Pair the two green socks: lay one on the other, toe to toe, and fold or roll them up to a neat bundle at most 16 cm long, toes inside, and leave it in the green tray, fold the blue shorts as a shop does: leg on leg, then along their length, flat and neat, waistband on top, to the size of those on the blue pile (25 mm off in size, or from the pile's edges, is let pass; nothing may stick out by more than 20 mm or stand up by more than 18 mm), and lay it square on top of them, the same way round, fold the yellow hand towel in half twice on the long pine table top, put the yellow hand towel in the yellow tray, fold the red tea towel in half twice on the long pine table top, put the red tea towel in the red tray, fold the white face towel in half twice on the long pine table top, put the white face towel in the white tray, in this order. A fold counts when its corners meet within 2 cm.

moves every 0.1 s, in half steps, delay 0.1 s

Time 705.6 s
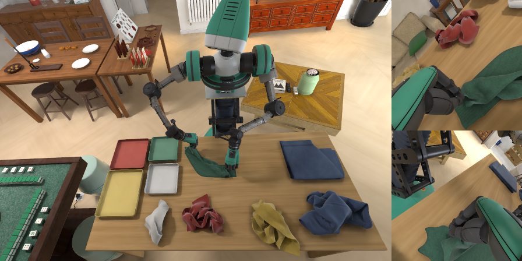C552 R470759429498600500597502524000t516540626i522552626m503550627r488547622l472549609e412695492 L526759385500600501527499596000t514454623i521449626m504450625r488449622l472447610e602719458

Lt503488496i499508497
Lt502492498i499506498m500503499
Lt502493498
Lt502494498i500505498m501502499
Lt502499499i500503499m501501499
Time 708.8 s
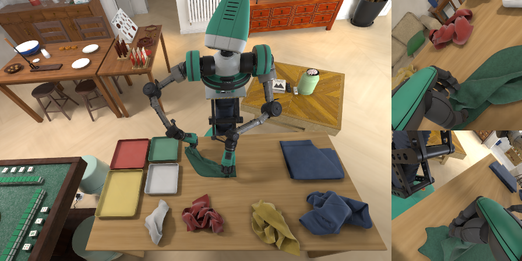C552 R470759429498600500597502524000t516540626i522552626m503550627r488547622l472549609e412695492 L521765386500600501527499596042t515482624i521425625m504425625r487425622l472422609e598720458

L500520500
L500520500
L500518500
L501514502
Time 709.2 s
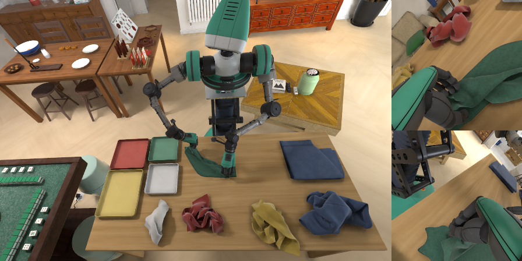C552 R470759429498600500597502524000t516540626i522552626m503550627r488547622l472549609e412695492 L521769386500600501528499596042t515482624i521425625m504425625r487424622l472422609e597721459

L501508502
L500504500
hold
hold
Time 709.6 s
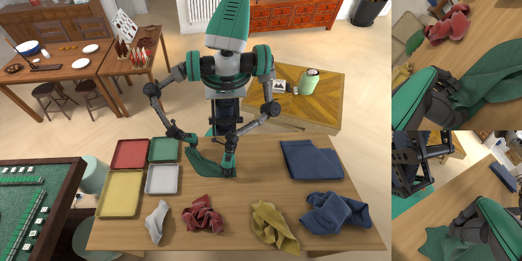C552 R470759429498600500597502524000t516540626i522552626m503550627r488547622l472549609e412695492 L521770386500600501527499596042t515482624i521425625m504425625r487425622l472422609e597722459

Lt500497500i500501500m500501500r500502500l500502500
Lt500494500i500505500m500505500r500505500l500506500
Lr500505500
Lt500495500i500505500r500505500l501506500
Lt500496500i500504500m500504500r500505500l501505500
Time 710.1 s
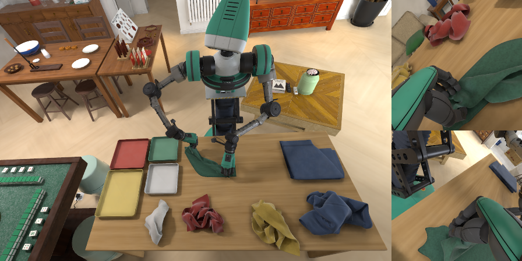C552 R470759429498600500597502524000t516540626i522552626m503550627r488547622l472549609e412695492 L521770386500600501527499596033t515477624i521429625m504429625r487429622l472428609e597722459

Lt500496500i500504500m500504500r500505500l500505500
Lt500496500i500505500m500504500r500505500l500505500
Lt500496500i500505500m500504500r500505500l500505500
Lt500496500i500505500m500504500r500505500l500505500
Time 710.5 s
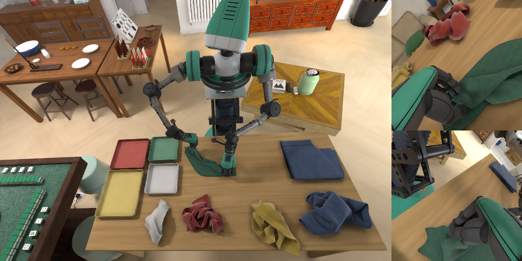C552 R470759429498600500597502524000t516540626i522552626m503550627r488547622l472549609e412695492 L521770386500600501527499596024t515472624i521434625m504433625r487435622l472434609e597722459

Lt500496500i500505500m500504500r500505500l500505500
Lt500496500i500505500m500504500r500506500l500505500
Lt500496500i500505500m500504500r500506500l500505500
Lt500495500i500505500m500504501r500506500l500505500
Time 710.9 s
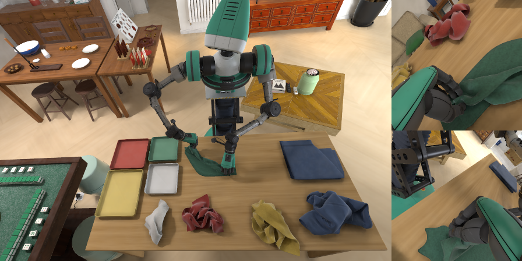C552 R470759429498600500597502524000t516540626i522552626m503550627r488547622l472549609e412695492 L521770386500600501527499596014t515468624i521440626m504438625r487441622l472440609e597722459

Lt500495500i500505500m500504501r500506500l500505500
Lt500495500i500506500m500504500r500506500l500505500
Lt500495500i500506500m500506500r500506500l500505500
L502498499t500494499i500507499r500505500l500505500
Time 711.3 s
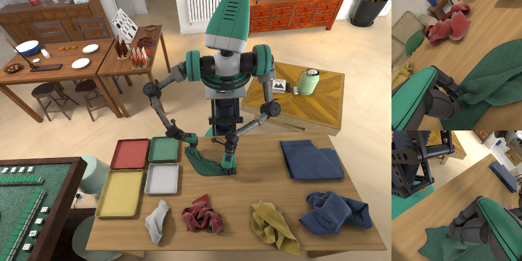C552 R470759429498600500597502524000t516540626i522552626m503550627r488547622l472549609e412695492 L521770386500600501527499596006t515464625i521445626m504442626r487449622l472446609e597722459

R500498500 L503494501t500493499i500508498m500505500l501504500
R500496500 L504488500t500491499m500506499
R499492503 L507476502t500496499i500504499m500506499e510490492
R499490503 L509464501m500507499e514488491
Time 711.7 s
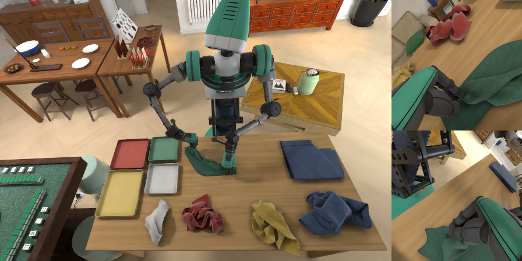C552 R470759429498600500597502524000t516540626i522552626m503550627r488547622l472549609e412695492 L521769386500600501527499596002t515463626i522447626m504447626r487453622l473451609e598721459

R499488503 L510456503t500488496i499507497m500503498e514488491
R498488501 L511454502t501479493i498511496m501504497
R498488501 L511458500t502471489i498514494m501505496
R500492500 L508468499i498515494m501507496
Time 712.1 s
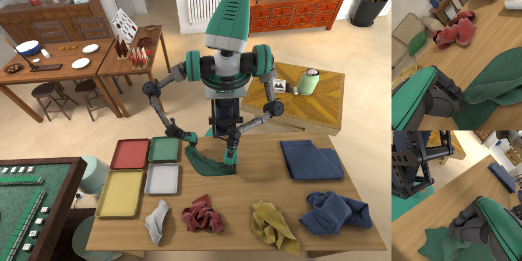C552 R470757429498600500597502524000t516540626i522552626m503550627r488547622l472549609e411694493 L524760387500600501527499596000t515463625i521447626m504448626r487453622l473451609e601719457

R500494500 L504476500
L503486501
Lt503473489
hold
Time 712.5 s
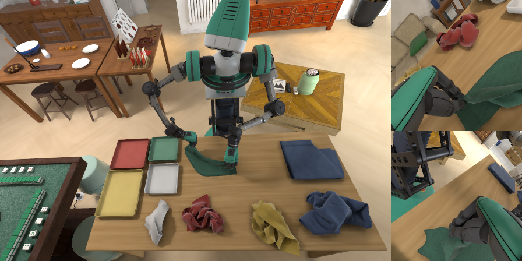C552 R470756429498600500597502524000t516540626i522552626m503550627r488547622l472549609e411693493 L525755386500600501527499596000t514462625i520447626m504447626r487453622l473451609e602718457

hold
R501492502 L500494500
R499484503 L502486499
R498474501 L504472500
R498462501 L506462500
